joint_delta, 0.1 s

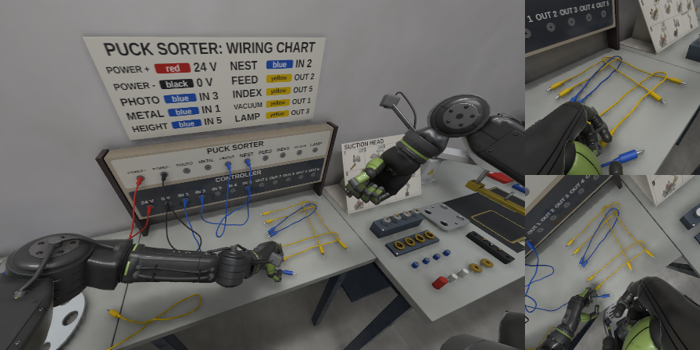R joints 120 90 -95 116 118 -89 106, 351 -298 329, -4 87 -49, 37 -44 -82, 14, tips 17 27 106, 17 67 108, 7 43 74, -10 40 66, -21 40 59. L joints 79 9 -113 101 27 -36 112, 371 -172 39, -25 -46 -85, -89 46 0, 14, tips 17 -26 106, 17 -67 108, 6 -44 74, -10 -40 66, -21 -39 60. Torso joints 474. Base. Head -17 36. Camera 106 -29 608, 77 -24 -59, -29 -96 0

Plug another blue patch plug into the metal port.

R500500500500500500500501t500499500i500500500m500500499r500500500l500500500 L493495500493495499500501t500500500i500500500m501500500r500500500l500500500 B500500500
